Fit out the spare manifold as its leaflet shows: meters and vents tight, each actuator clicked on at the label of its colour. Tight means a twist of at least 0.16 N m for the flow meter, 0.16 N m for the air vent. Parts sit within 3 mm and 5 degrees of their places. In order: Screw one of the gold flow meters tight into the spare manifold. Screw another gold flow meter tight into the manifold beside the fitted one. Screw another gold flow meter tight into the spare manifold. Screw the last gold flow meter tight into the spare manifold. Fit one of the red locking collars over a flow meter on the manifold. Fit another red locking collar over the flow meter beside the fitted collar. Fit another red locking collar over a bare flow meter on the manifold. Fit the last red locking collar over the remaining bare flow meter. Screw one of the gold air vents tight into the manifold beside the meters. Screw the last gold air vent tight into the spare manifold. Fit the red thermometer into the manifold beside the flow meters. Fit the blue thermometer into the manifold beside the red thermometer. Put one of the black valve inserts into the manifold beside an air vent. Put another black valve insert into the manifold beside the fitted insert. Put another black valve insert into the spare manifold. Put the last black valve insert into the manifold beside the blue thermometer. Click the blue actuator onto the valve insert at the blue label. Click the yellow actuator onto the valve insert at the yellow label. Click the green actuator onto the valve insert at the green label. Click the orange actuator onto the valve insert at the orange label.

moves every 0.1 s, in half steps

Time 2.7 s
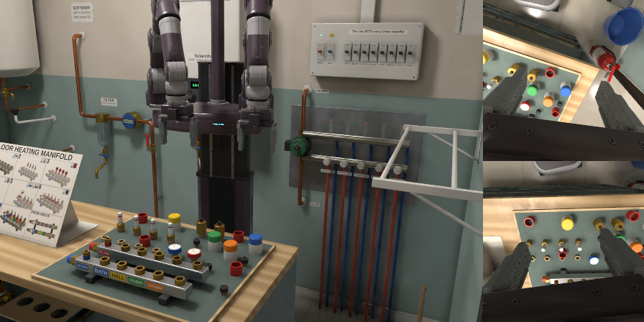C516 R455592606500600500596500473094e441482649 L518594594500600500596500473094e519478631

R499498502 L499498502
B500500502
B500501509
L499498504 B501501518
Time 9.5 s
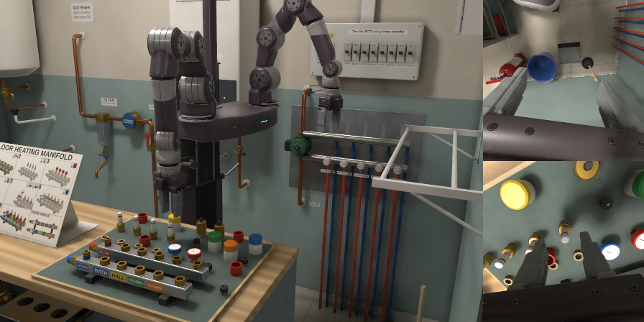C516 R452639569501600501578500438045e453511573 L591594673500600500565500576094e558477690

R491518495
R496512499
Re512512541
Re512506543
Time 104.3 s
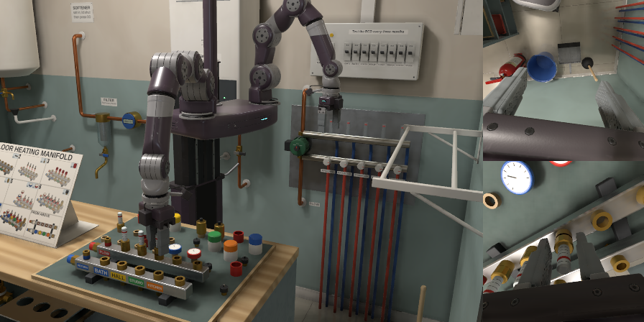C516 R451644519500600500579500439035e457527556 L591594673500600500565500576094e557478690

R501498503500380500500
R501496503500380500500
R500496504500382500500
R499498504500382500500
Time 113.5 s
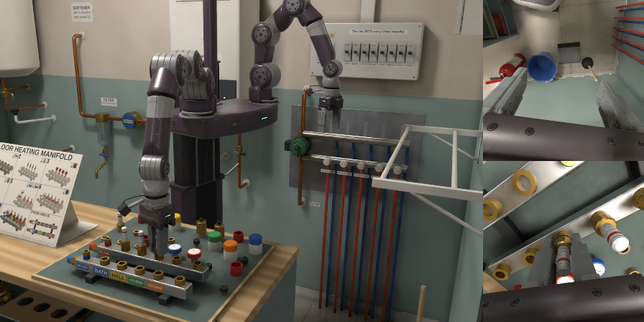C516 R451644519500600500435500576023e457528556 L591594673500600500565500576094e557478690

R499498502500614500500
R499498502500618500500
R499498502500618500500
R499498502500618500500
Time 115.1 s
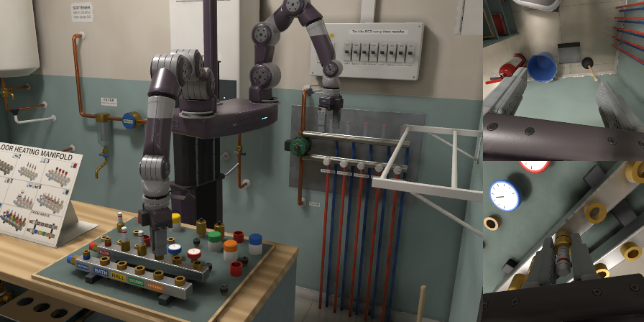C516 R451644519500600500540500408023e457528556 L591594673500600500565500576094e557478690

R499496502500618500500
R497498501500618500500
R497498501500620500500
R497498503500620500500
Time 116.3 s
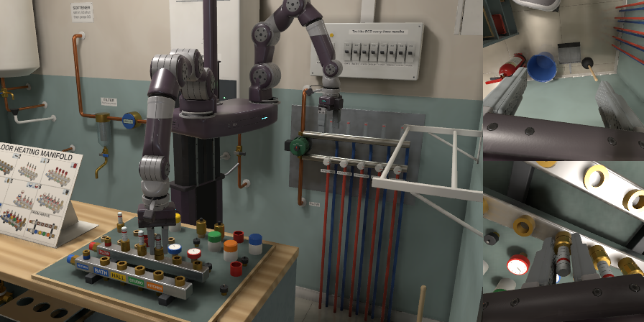C516 R451645519500600500402500483023e457528557 L591594673500600500565500576094e557478690

R499496504500500500515
R499496504500500500512
hold
hold
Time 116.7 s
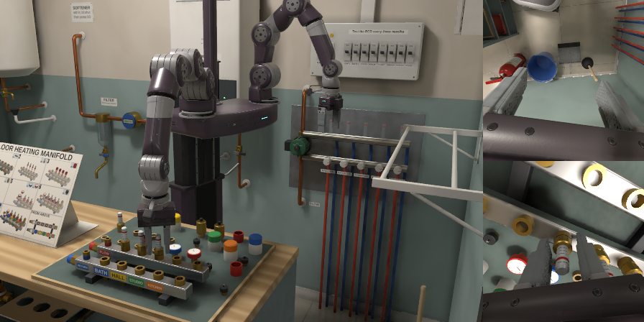C516 R451644519500600500401500483035e457528557 L591594673500600500565500576094e557478690

R501498503500494500500
R501498503500472500500
R501498503500444500500
R499498502500418500500
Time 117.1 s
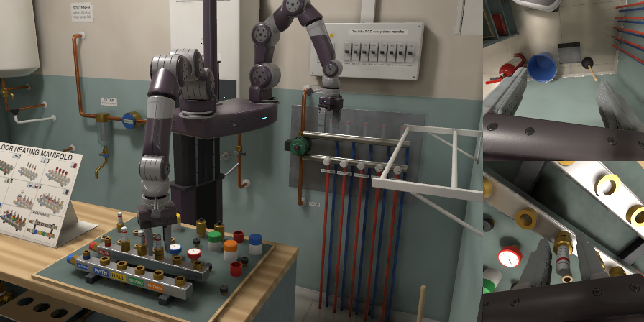C516 R451644519500600500410500457035e457528557 L591594673500600500565500576094e557478690

R499498502500400500500
R500498504500390500500
R500498504498388499500
R499496504498388499500
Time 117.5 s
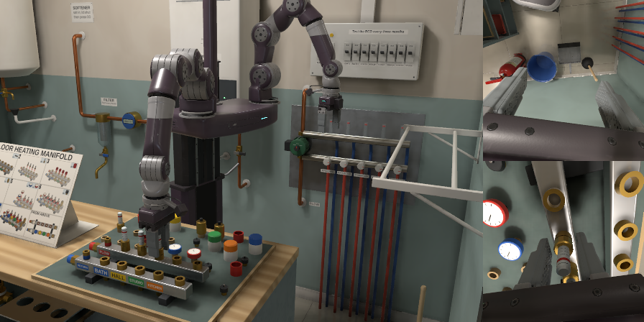C516 R451645519500600500467500406035e457528557 L591594673500600500565500576094e557478690

R499496502500388500500
R499498502500388500500
R499498504500388500500
R499498504500388500500
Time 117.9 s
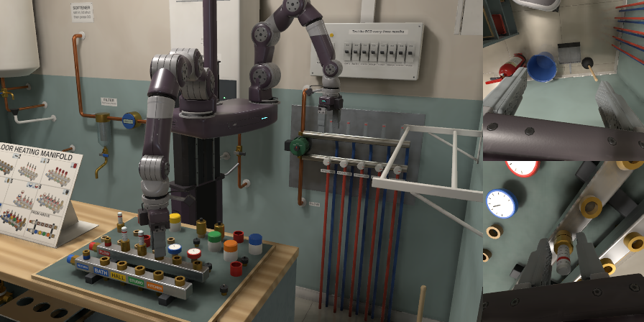C516 R451644519500600500546500411035e457528557 L591594673500600500565500576094e557478690

R500498504500388500500
R500498504500388500500
R501496503500388500500
R499496502500388500500
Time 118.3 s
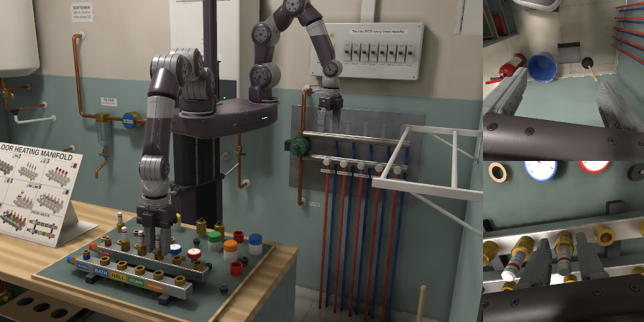C516 R451644519500600500596500472035e457528557 L591594673500600500565500576094e557478690

R499498502500388500500
R499498504500388500500
R500498504500388500500
R499498502499388502500
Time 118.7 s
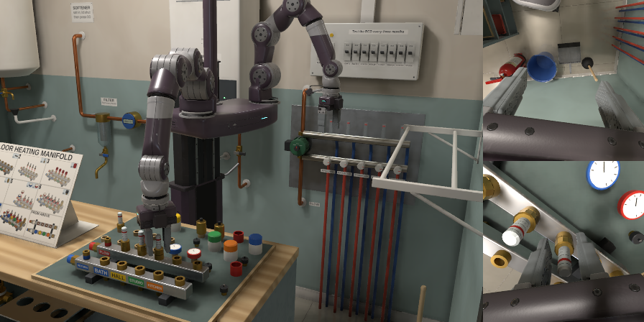C516 R451645519500600500586500550035e457529557 L591594673500600500565500576094e557478690

R499498502499388502500
R501496503500388500500
R501496503500388500500
R499498502500388500500
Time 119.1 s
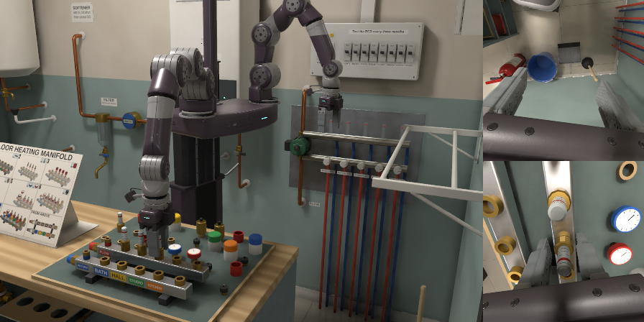C516 R451644519500600500523500597035e457529557 L591594673500600500565500576094e557478690

R499498504500388500500
R499498504500388500500
R500498504500392500500
R501498503500414500500
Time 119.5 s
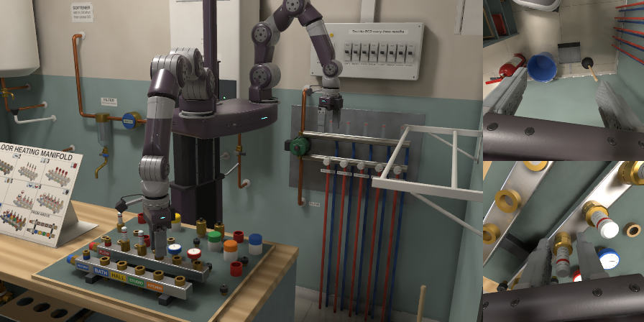C516 R451645519500600501448499585035e457529557 L591594673500600500565500576094e557478690

R501496503498440499465
R501496503498468499500
R499496504500488500500
hold
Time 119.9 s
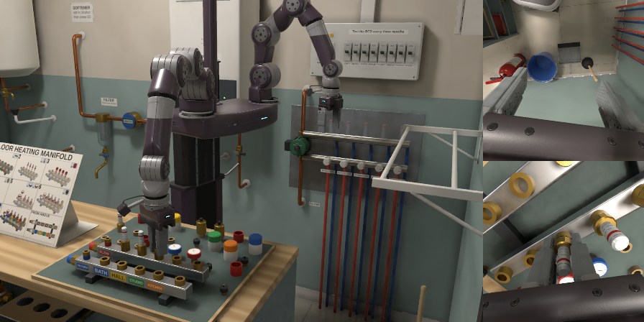C516 R451645519500600500431500573023e457529557 L591594673500600500565500576094e557478690

R499496504500506500500
R499496504500528500500
R499496504500556500500
R499496502500584500500
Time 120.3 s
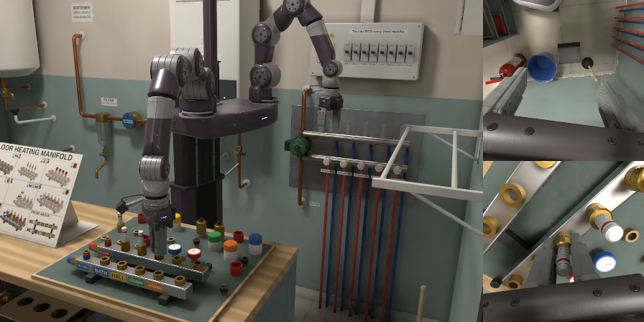C516 R451645519500600500453500588023e457529557 L591594673500600500565500576094e557478690

R499496502500604500500
R499498502500612500500
R499498502500614500500
R499498502500614500500
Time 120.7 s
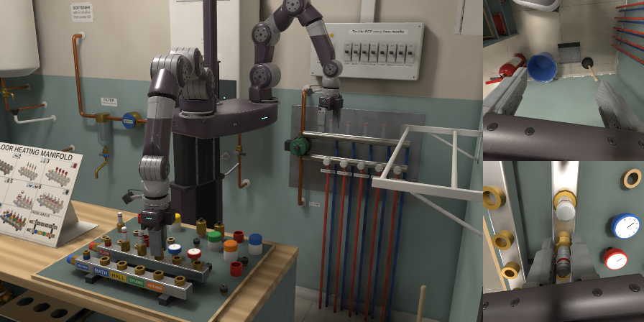C516 R451645519500600500532500595023e457529557 L591594673500600500565500576094e557478690

R499496502500614500500
R499496502500614500500
R499496502500614500500
R499496502500616500500
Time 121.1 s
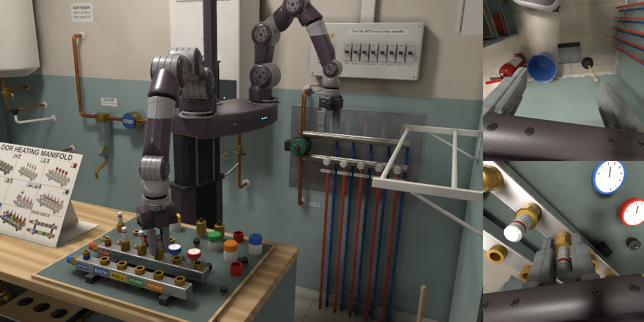C516 R451645519500600500591500541023e457529557 L591594673500600500565500576094e557478690

R499496502500616500500
R499496502500614500500
R499496502500614500500
R497496501500614500500
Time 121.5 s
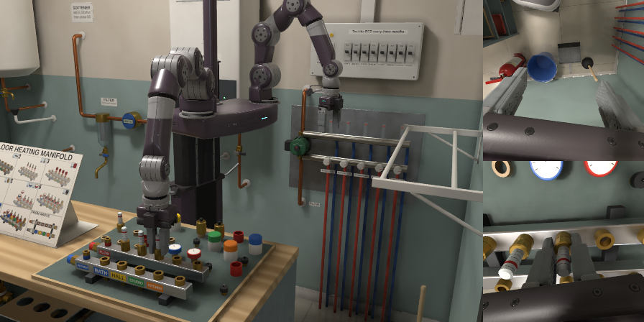C516 R451645519500600500592500460023e457529557 L591594673500600500565500576094e557478690

R497496501500614500500
R497496501500614500500
R497498501500616500500
R497496501500616500500
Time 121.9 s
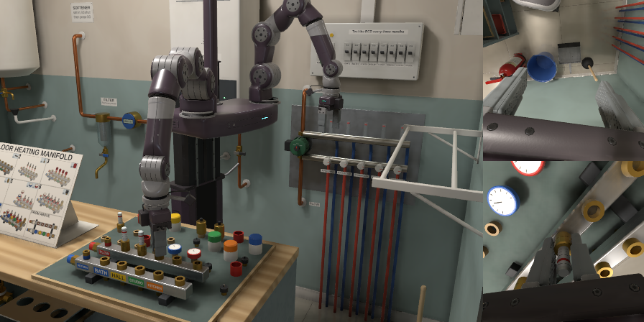C516 R452645519500600500533500406023e457529557 L591594673500600500565500576094e557478690

R497496501500616500500
R497498501500616500500
R501498503500612500500
R502496501499592502500
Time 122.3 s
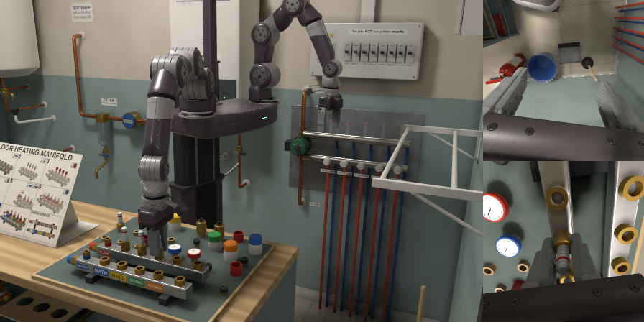C516 R451645519500600500456500410024e457529557 L591594673500600500565500576094e557478690

R502496501499566502500
R500496500500536500500
R499496502498514499500
hold
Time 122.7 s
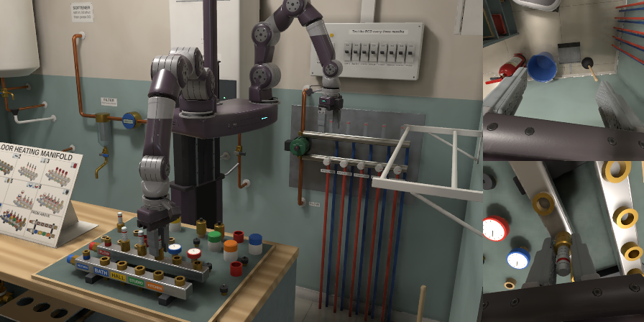C516 R451645519500600500438500421023e457529557 L591594673500600500565500576094e557478690

hold
R499496502500502500515
R499496502500502500514
hold
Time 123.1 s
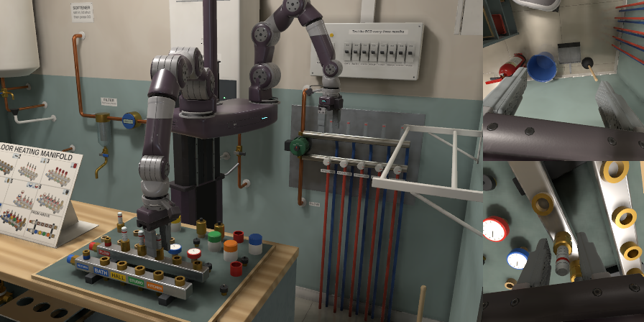C516 R451645519500600500438500422037e457529557 L591594673500600500565500576094e557478690

hold
hold
R500488504
R499474504
R500452504
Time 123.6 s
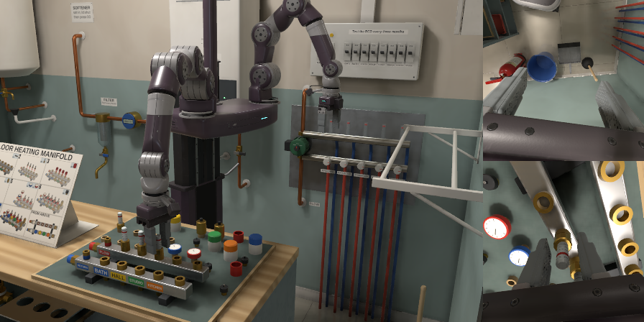C516 R451641519500600500437500422037e457527558 L591594673500600500565500576094e557478690

R500436504
R500436506
R497446509500496500504
R484462526500488500500
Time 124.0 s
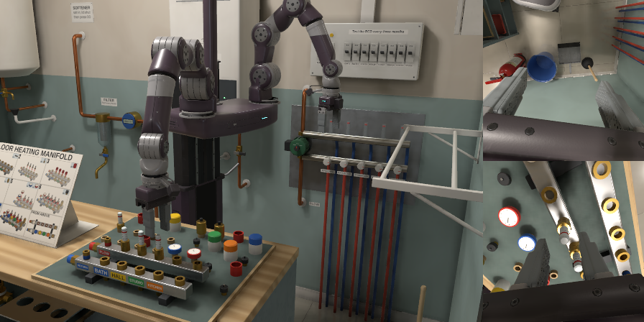C516 R451629520500600499439500421041e457517561 L591594673500600500565500576094e557478690

R470476546500476500500
R454488572502462501500
R442494594502450501500
R433500605500444500500
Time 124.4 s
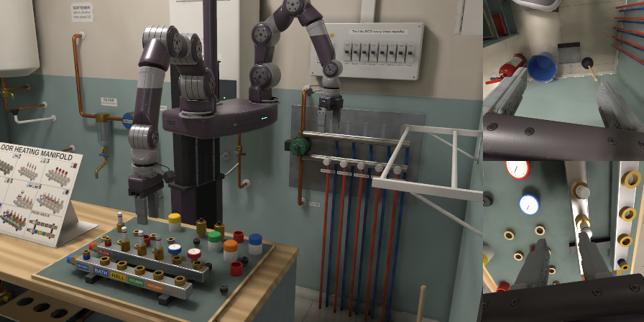C516 R441628536500600500465500406041e451510567 L591594673500600500565500576094e557478690

R429504610500442500505
R431510611502442501500
R434514610502442501500
R434518610502444501500
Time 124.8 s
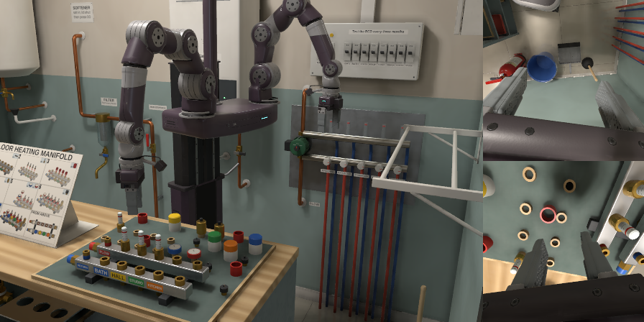C516 R426630558501600499506499400046e439506576 L591594673500600500565500576094e557478690

R432522609501444503500
R432526607501444503500
R434528603502444501500
R442528587502452501503
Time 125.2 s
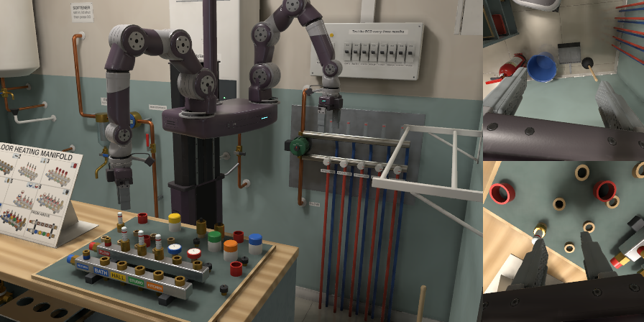C516 R413636579500600500544500410046e423509587 L591594674500600500565500576094e557478690

R455528571502462501500e456528550 Le500498500
R472524547500476500497e476526540
R482516525500486500500
R491510512
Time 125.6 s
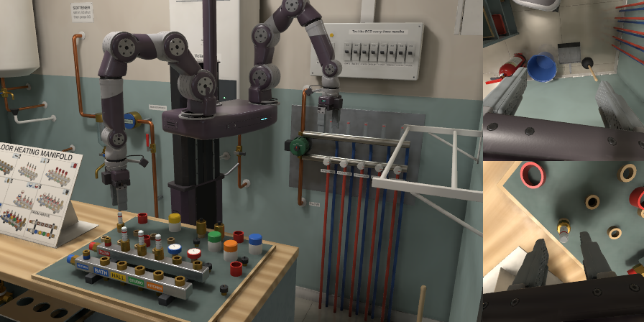C516 R407641588500600500558500418045e416514594 L591594674500600500565500576094e557478690

R498506506500498500500
R499502502
hold
hold
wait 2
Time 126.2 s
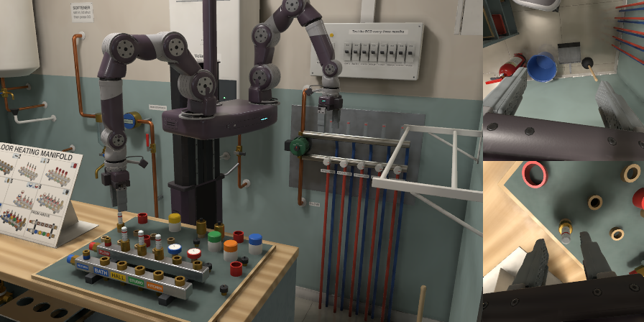C516 R407641588500600500558500419045e415515594 L591594674500600500565500576094e557478690

R500500500
R503500499
R503500499
hold
hold
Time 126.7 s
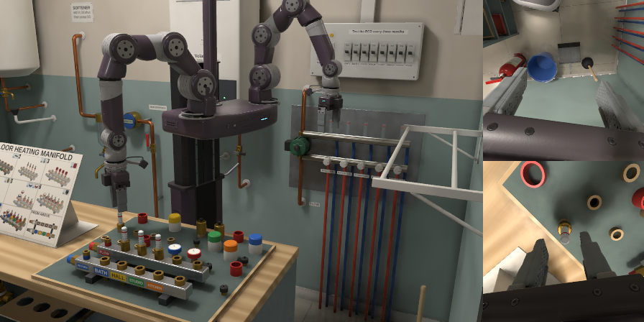C516 R407642588500600500558500419045e415515594 L591594674500600500565500576094e557478690

hold
R502512501
R502526501
R500542500
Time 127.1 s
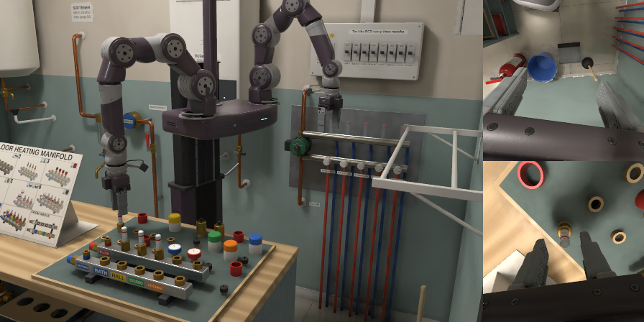C516 R407645588500600500558500419045e414518593 L591594674500600500565500576094e557478690

R499548497
R501550498
R500546500
R501534503
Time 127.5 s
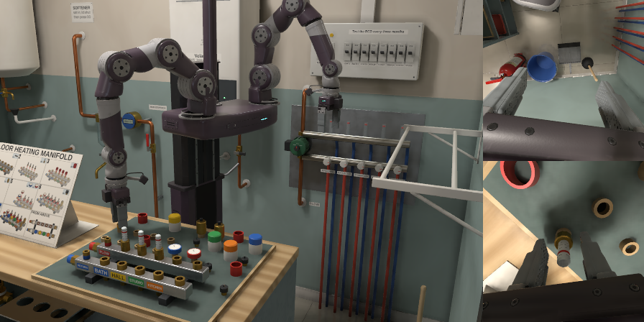C516 R407656587501600500558500419045e412528591 L591594673500600500565500576094e557478690

R503518503499498502460
R504506501499498502460
R504500501500500500467
hold
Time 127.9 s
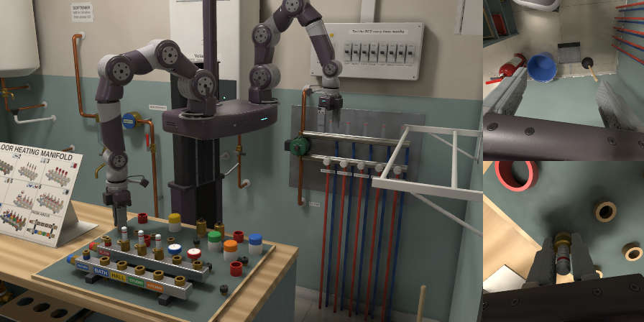C516 R407657587500600500558500419023e412531591 L591594674500600500565500576094e557478690

hold
R501488503
R502476501
R506458496500494500500
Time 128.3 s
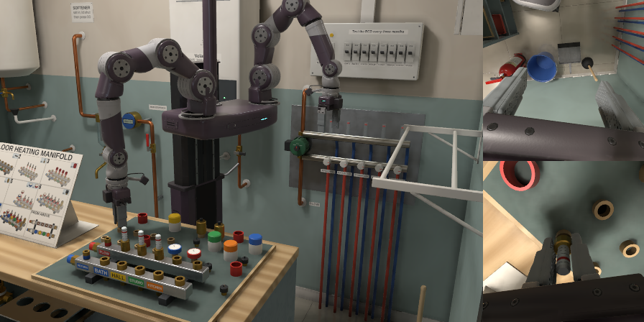C516 R407654587500600500559500419023e412528591 L590594673500600500565500576094e557478690

R512444485500484500500
R531434462500460500500
R548432439500438500500
R560436424500420500500
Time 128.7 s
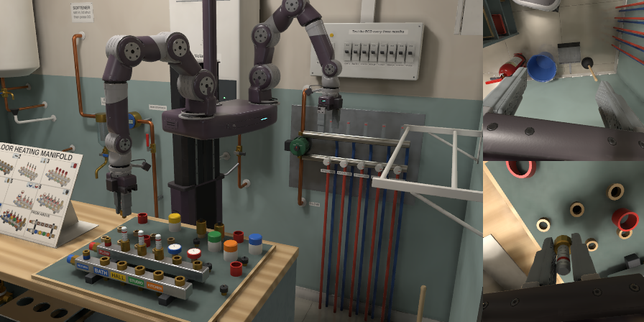C516 R414641578500600500582500442023e421516587 L591594674500600500565500576094e557478690

R565444417500410500500
R568454414501404498500
R569462413501404498500
R570468409501404498500
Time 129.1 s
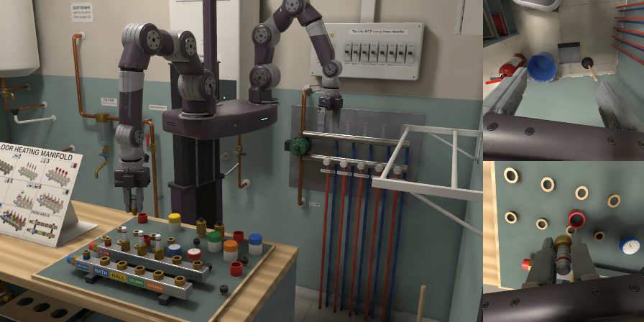C516 R427632560499600501600501506023e435508578 L591594673500600500565500576094e557478690

R571470407498404499500
R573474408498404499500
R574480410499404497500
R573486412499404497500
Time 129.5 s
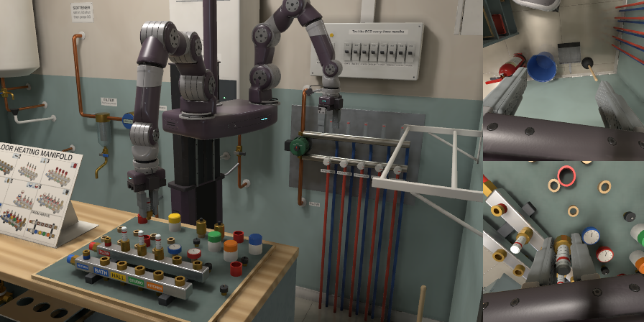C516 R442628541499600501573500568023e449507570 L591594673500600500565500576094e557478690

R572490409499404497500
R571496411498404499500
R569504413498404499500
R564518419498410499500
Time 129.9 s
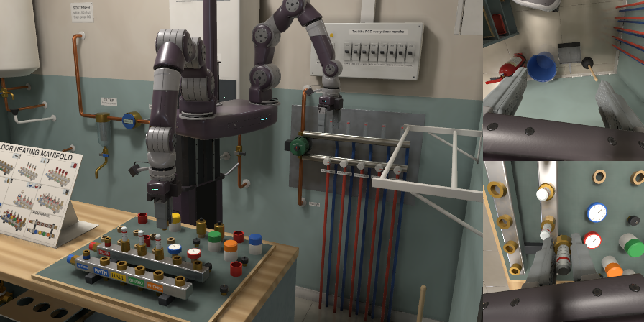C516 R456628523499600501514499599023e460512563 L591594673500600500565500576094e557478690

R557532432499422497500
R540542451498444499500
R522546470498466499500
R509540488496484499500
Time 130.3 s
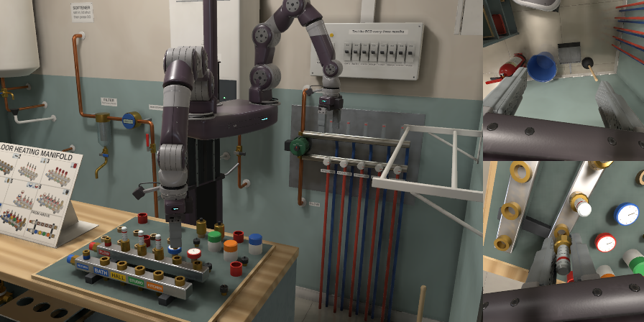C516 R464637514500600501479499598023e465524558 L591594673500600500565500576094e557478690

R503530497
R501518503
R501510503500500500500
hold
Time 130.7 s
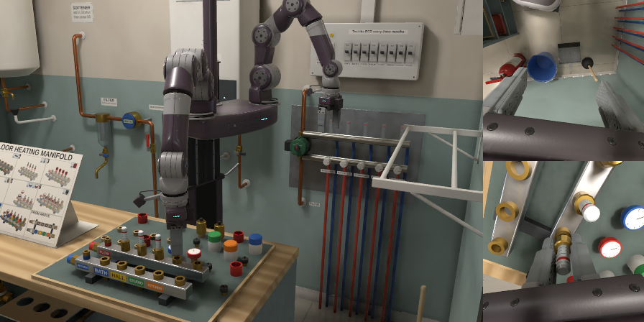C516 R464641514500600500478500598023e466528556 L591594673500600500565500576094e557478690

hold
hold
hold
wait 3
R499496504
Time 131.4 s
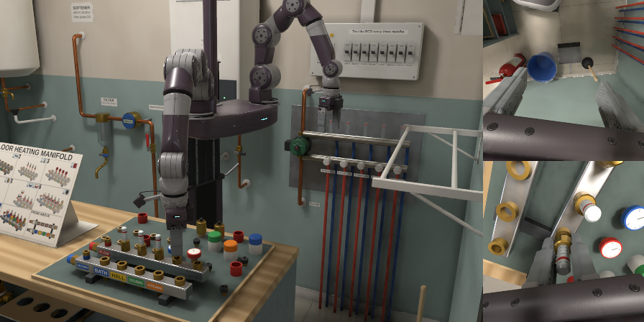C516 R464641513500600500478500598023e466529556 L591594673500600500565500576094e557478690

hold
hold
hold
R501500503
R501504503
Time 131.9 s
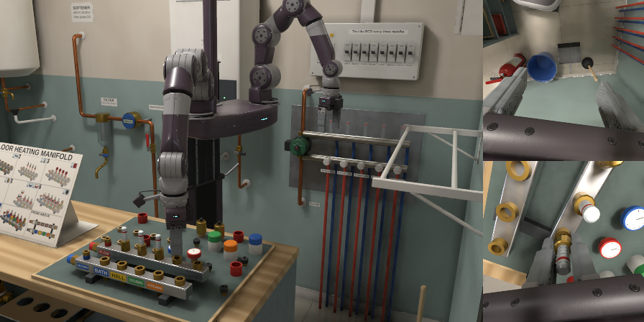C516 R464641514500600500478500598023e465529556 L591594673500600500565500576094e557478690

R501508503
R501508503
R500506504
R500502504
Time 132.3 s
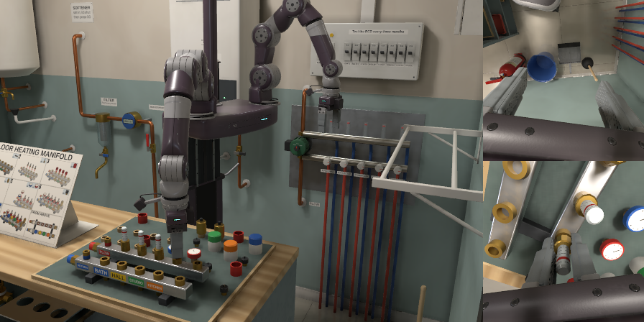C516 R464643514500600500478500598023e466530556 L591594673500600500565500576094e557478690

hold
hold
hold
R499498502500528500500
R499498502500560500500
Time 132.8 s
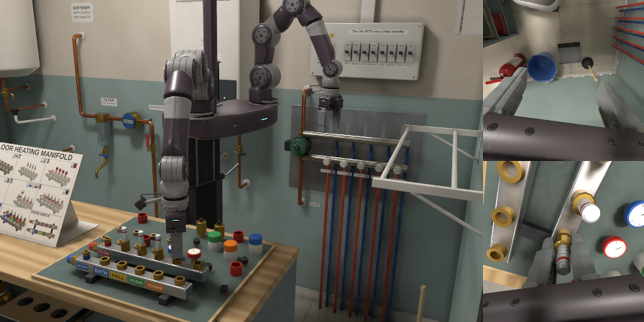C516 R464643514500600500491500600023e466530556 L591594673500600500565500576094e557478690

R499498502500588500500
R499498502500604500500
R499498502500614500500
R497498501500616500500
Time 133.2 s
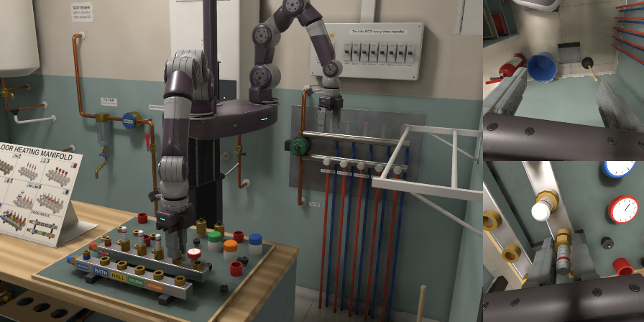C516 R464643513500600500562500579023e466531556 L591594673500600500565500576094e557478690

R497498501500616500500
R497498501500616500500
R497498501500618500500
R497498501500618500500
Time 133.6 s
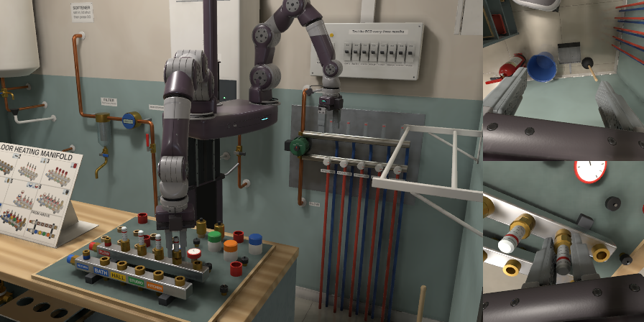C516 R464643513500600500600500506023e465531556 L591594673500600500565500576094e557478690

R497498501500616500500
R497498501500616500500
R497498503500616500500
R497498503500616500500
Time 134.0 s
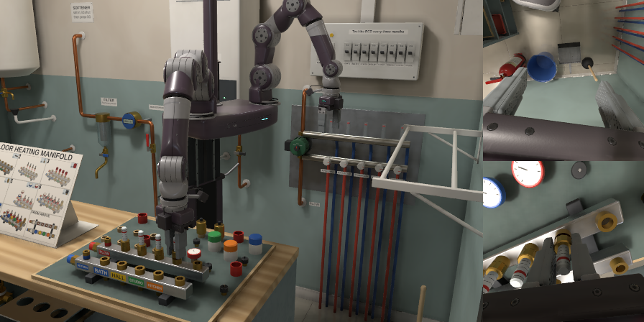C516 R464643513500600500571500430023e465531556 L591594673500600500565500576094e557478690

R497498503500616500500
R497498503500616500500
R499498504500616500500
R499498504500616500500
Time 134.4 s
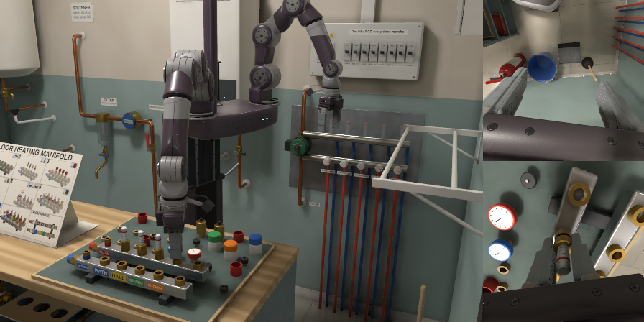C516 R464643513500600500496500400023e465531556 L591594673500600500565500576094e557478690

R499498504500616500500
R499498504500616500500
R499498504500616500500
R499498504500612500500
